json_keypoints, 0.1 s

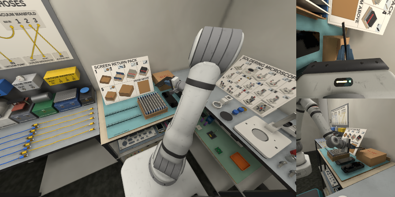R 522 -259 135, 91 18 -37, 31 27 91, 6. Base. Head -23 46. Camera -2 119 612, 64 -27 -72, -39 -92 0
{"arm": {"points": [412.9, -280.4, 178.7, 518.4, -262.0, 123.1, 526.5, -255.1, 146.7]}, "base": [0.0, 0.0, 0.000], "head": [-0.399, 0.809]}

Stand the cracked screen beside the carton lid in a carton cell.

{"arm": {"points": [412.6, -263.1, 194.3, 510.0, -238.7, 127.4, 518.9, -229.0, 148.5]}}
